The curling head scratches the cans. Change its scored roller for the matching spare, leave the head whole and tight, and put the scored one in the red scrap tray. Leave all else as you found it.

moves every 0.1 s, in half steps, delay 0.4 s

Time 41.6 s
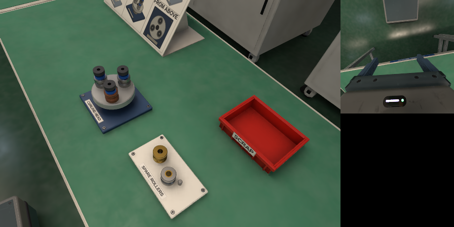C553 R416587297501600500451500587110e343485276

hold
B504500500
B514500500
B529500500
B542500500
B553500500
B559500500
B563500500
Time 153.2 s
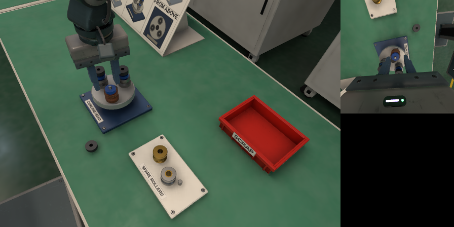C553 R471605350500600500413500451037e424496296

hold
hold
hold
hold
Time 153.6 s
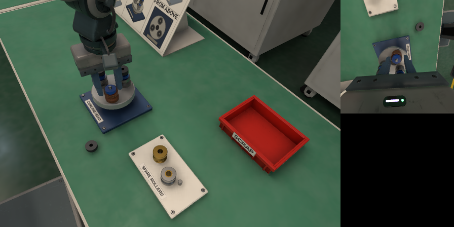C553 R471609350500600501413500451037e426497296

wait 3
R504502503
R504502503500500500496
R504502503
hold
R500500500500500500486
hold
hold
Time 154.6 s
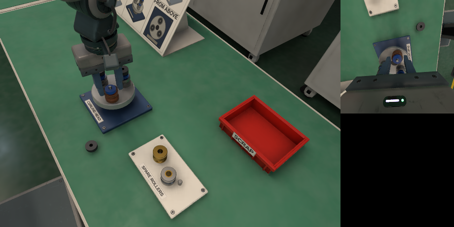C553 R472609351500600501413500451033e427498297

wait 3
R502490502
R502478500
R502466498
R504462488
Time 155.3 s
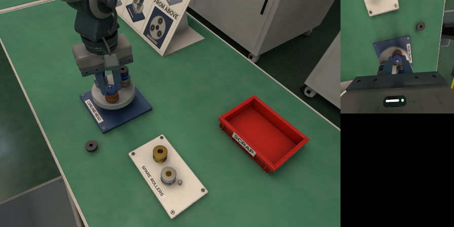C553 R472609351500600500413500451025e427498297

R503468454e466482472
R499480419
R497498404
R496512410
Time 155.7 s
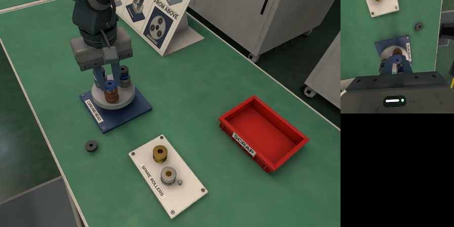C553 R472603350500600501413501451025e423495296

R498528413
R498540411
R499550419
R498556435
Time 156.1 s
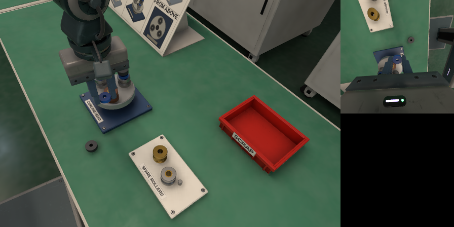C553 R472603330500600501413501451025e415492289

R497562455
R497566471
R499566484
R501562492
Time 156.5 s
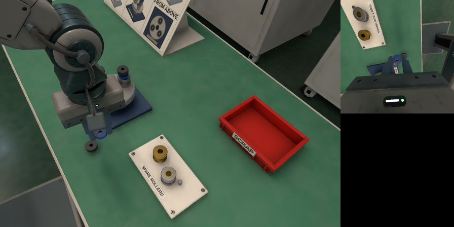C553 R471612316500600501413500451025e416493283

R500548498
R500532500
R500516500
hold
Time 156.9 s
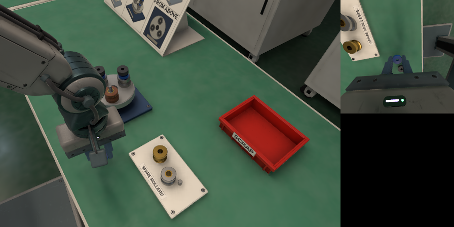C553 R471626312500600501413500451025e425498281

hold
hold
hold
hold
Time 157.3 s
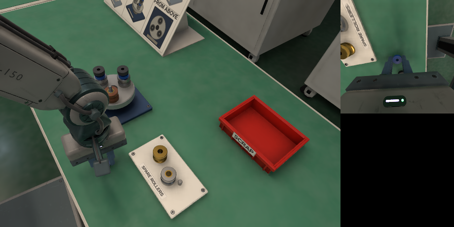C553 R471630312500600501413500451025e429500281

R500502500
R500506500
R500506500
R500506498
R498506498
R498508498
R500506500
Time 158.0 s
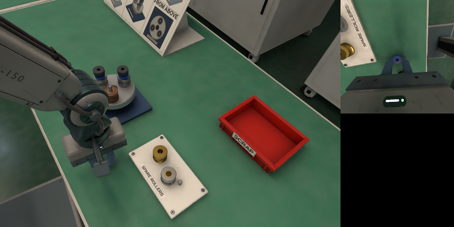C553 R471631311500600501413500451025e429501281

R500500500
hold
hold
hold
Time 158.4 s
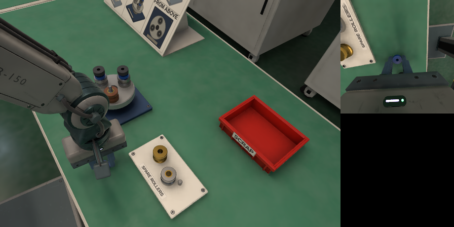C553 R471632311500600500413500451025e430501281

hold
hold
R500500500500500500514
R500500500500500500511
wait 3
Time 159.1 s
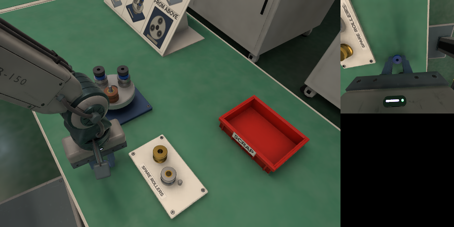C553 R471632311500600501413500451025e430501281

hold
R500492500
R500480500
R500464500500498500500
R499450504500498500505
R500434512
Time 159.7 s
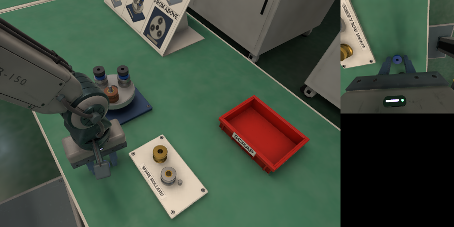C553 R471632311500600501413500451036e430501281

R500424522
R498424538
R498430552500500500503
R498446562
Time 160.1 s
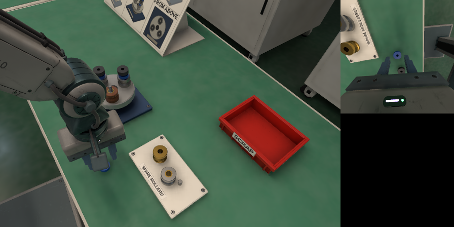C553 R471621312500600501413500451041e422496281

R499462569
R500474577502500500500
R502480585
R502486587
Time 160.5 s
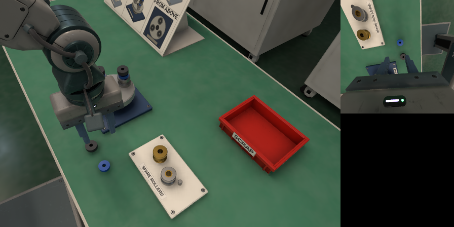C553 R471607322501600500413501451044e413492287

R503494583500500500505
R503516569
R504540551500500500497
R503554529
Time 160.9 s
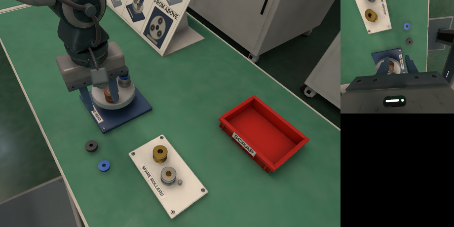C553 R471602339501600501413501451044e417492292

R503554509
R500542500
R500526500e519512497
R498512500
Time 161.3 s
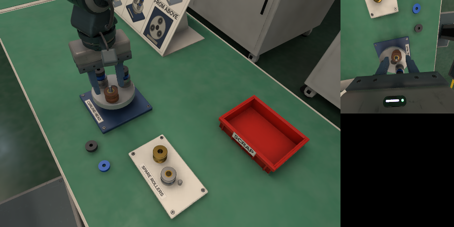C553 R472609351500600500413500451046e426497297

hold
hold
R500500500
hold
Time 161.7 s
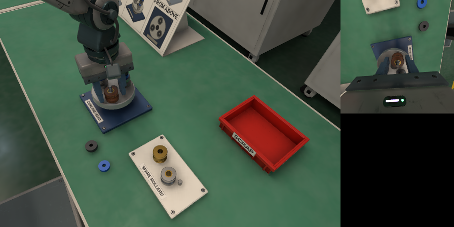C553 R472615351500600501413501451046e431500297

hold
R500500500500500500480
hold
hold
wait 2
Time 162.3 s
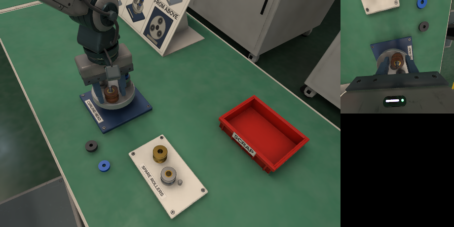C553 R472615351500600501413501451045e431500297

R500500500500500500504
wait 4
R500498500
R500494500
R500486500
R500476500
R500464500
R500456500
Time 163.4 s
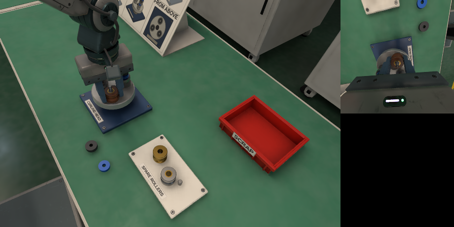C553 R472615351500600501413501451033e430500297

R500452500
R502452500
R515462494500504502500
R536474492502510502500
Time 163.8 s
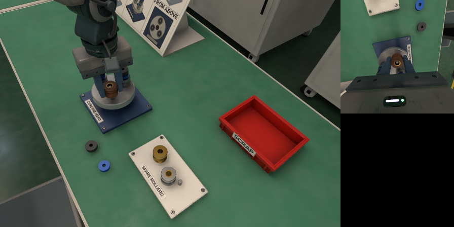C553 R472608351500600501413501451033e426497296

R561486485502516500500
R574492481500520500500
R578494480498522500500
R578496482500522498500
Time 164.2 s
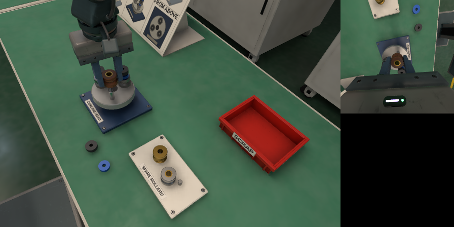C553 R475600350500600501411500454033e424496295

R575500486500522498500
R571504487500522498500
R571506489502524498500
R569506487502524498500
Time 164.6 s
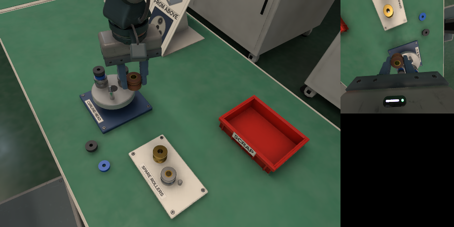C553 R491599346500600501405500468033e432501294

R571508487503524496500
R575510488503524496500
R577510488503524496500
R577510486503526496500
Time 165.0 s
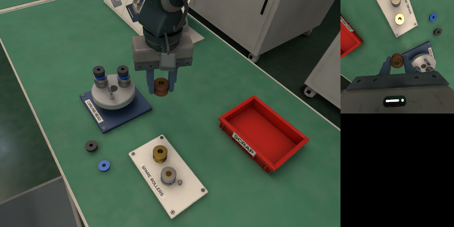C553 R506600343501600502401501484033e440507295

R573512487503526496500
R570512491505524497500
R568516491505524497500
R566518490503524496500
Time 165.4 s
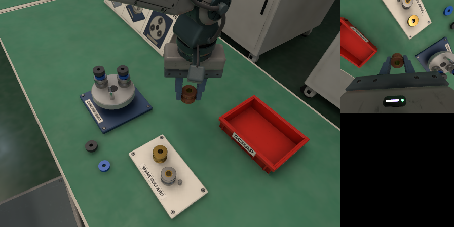C553 R522603340503600504400503502033e448515296

R564520490502522498500
R564520494502522498500
R562522494502520498500
R559524495500518498500
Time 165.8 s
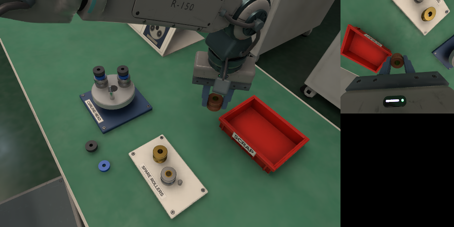C553 R536606338506600505402505520033e456525299

R559528495500516498500
R559536495500516498500
R549542498500512498500
R535546497500508498500
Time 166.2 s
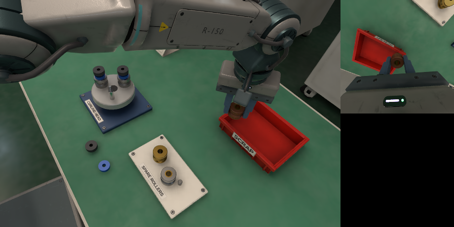C553 R549611337507600506406505534033e464538303

R518542499
R506538499500502500500
R500532500
R496526499
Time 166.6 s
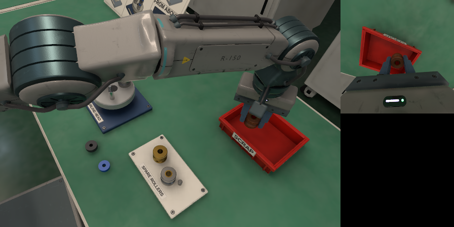C553 R559619336508600505410505543033e470556310

R496518499
R500508498
hold
R500500500
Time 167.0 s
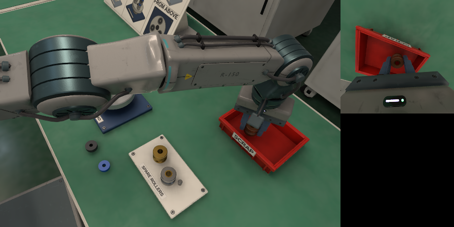C553 R560627336508600505410505543033e471560310

hold
hold
hold
hold
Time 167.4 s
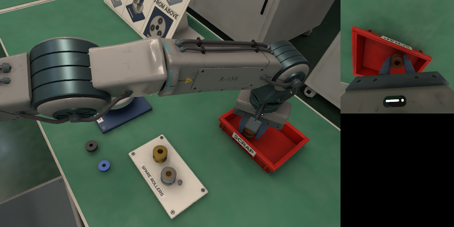C553 R560628336508600505410505543033e471561310

hold
R498502500
R498504500
R500504500
R500506500
R500506500
R500504498
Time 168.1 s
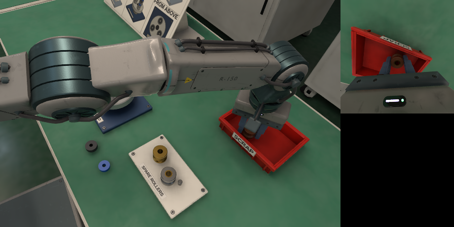C553 R560629336508600505410505543033e471560310

R500506500
R500500500
hold
hold
hold
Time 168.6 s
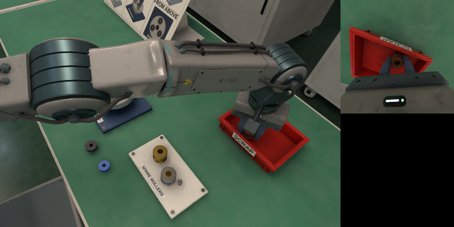C553 R560630336508600505410505543033e471561310

hold
hold
R500500500500500500514
R500500500500500500511
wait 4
R500492500
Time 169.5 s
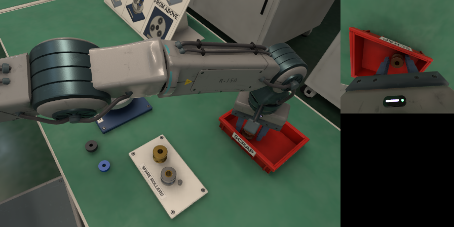C553 R560630336508600505410505543044e471561310

R500482500
R500466500
R498456500
R494448497
R485448492500496500500
R461454476498484502500
R439464462497470504500
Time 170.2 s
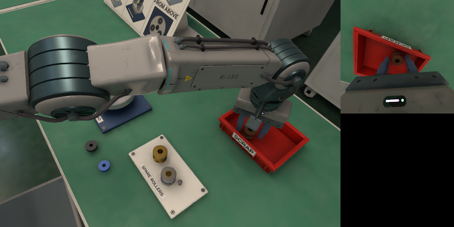C553 R560625336508600505410505543044e471558310

R428478456497464504500
R430494458499464504500
R432502459497464504500
R432502457497462504500
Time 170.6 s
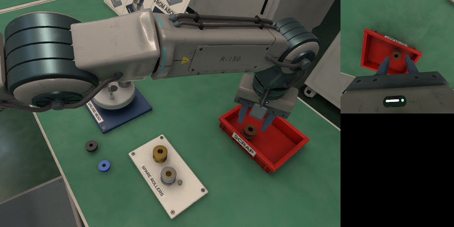C553 R554615333507600505407505536044e466542303

R432500457497462504500
R434498459497462504504
R436500459495462503500e464462458
R438502460496462501500
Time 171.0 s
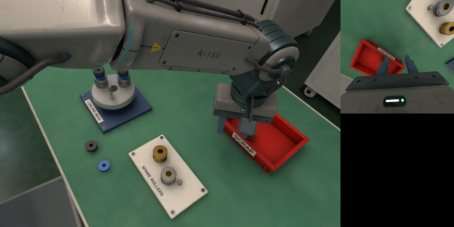C553 R540614324504600504401504510044e458527291

R440504458498466502497
R442504460498468502500
R445508465498470502500
R446514469498472502500
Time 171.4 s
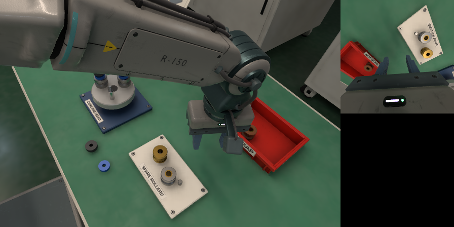C553 R526614315501600503402502482048e450518283

R455532475500478502500
R468552483500484500500
R483558489500492500500
R494548497
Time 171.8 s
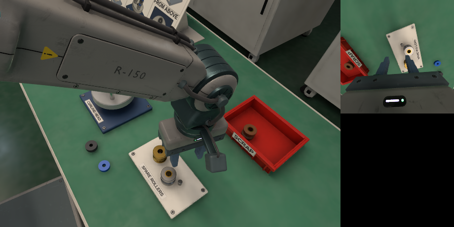C553 R514615307500600501408501460045e442512277

R498532500
R498520500
R500508500
hold
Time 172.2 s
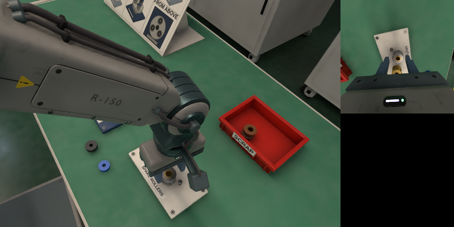C553 R508625304500600501413501451045e444514275

hold
hold
R500500500500500500480
hold
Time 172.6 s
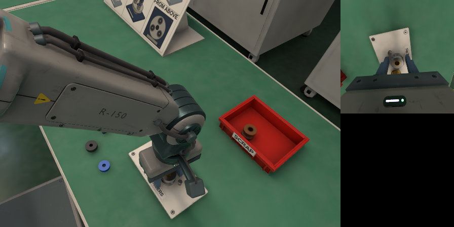C553 R508629304500600501413501451045e445516275

hold
hold
hold
hold
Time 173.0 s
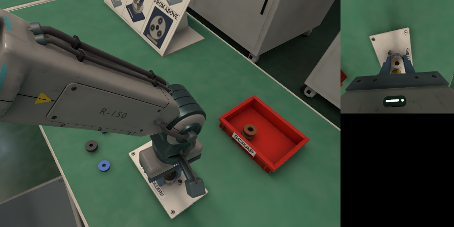C553 R508629304500600501413501451033e445516275

R500496500
R500488500
R500476500
R500464502
R500454502
R497446504
R490440515
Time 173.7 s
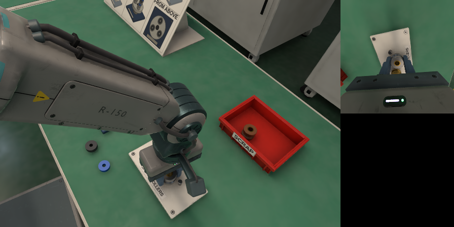C553 R508626304500600501413501451033e444515275

R480440525
R467446539
R460452548e467470517
R455460554
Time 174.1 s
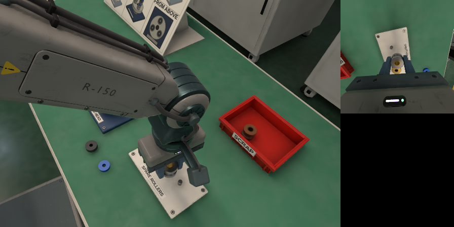C553 R507616305500600501413501451033e439509276

R453466553
R455476556
R457484554
R457488554
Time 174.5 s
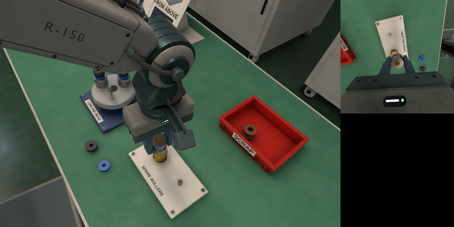C553 R500606315500600501413501451033e431503280

R455488556
R454490557
R456494558
R456496558
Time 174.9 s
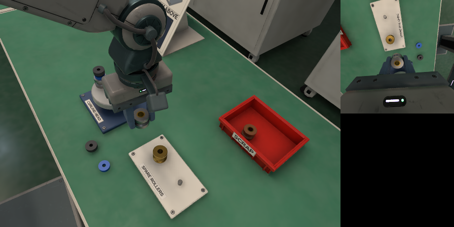C553 R490602326500600501413501451033e426498286

R456496558
R457498552
R464500545
R472508536
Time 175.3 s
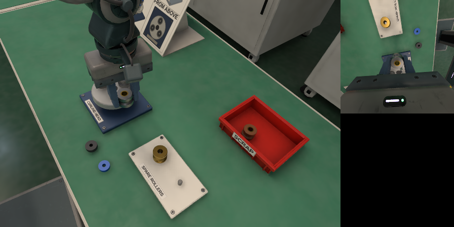C553 R481600338500600501413501451033e422495291

R479516527
R487516518
R494510511
hold
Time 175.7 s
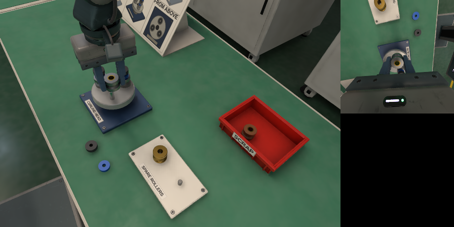C553 R473601348500600501413501451033e421494296

hold
R500498500
hold
hold
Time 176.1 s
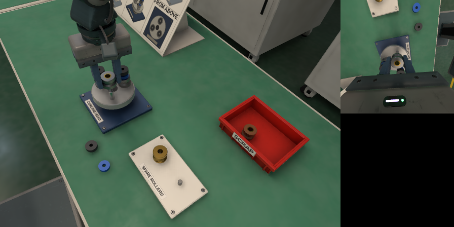C553 R472604351500600501413500451033e422495297

R500502500
R500506500
R500508500
R500510500
R500510500
R500510498
R500510498
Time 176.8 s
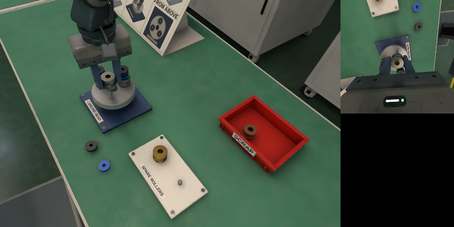C553 R472604351500600501413501451033e423495297

R500510500
R500508500
R500508500
R500508500
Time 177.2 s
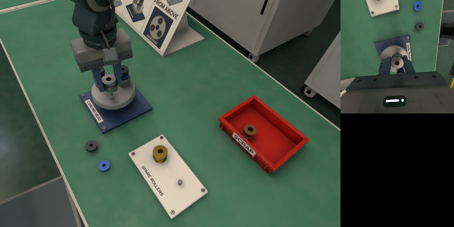C553 R472607351500600501413501451033e424496298

R500510502
R500510502
R500510500
R500510500
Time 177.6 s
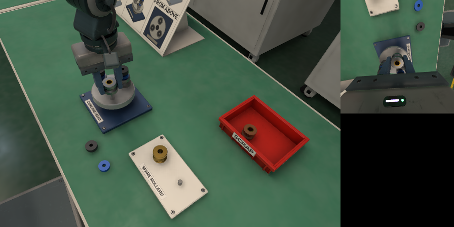C553 R472609351500600501413501451033e426497298

R500510500
R500510500
R500510500
R500510500
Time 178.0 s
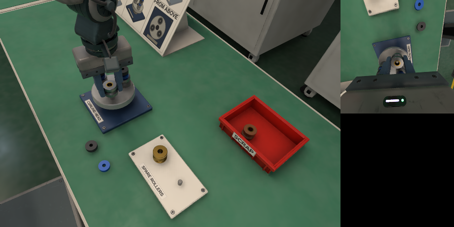C553 R472611351500600501413501451033e427498298

R500508500
R500508500
R500510500
R500510500
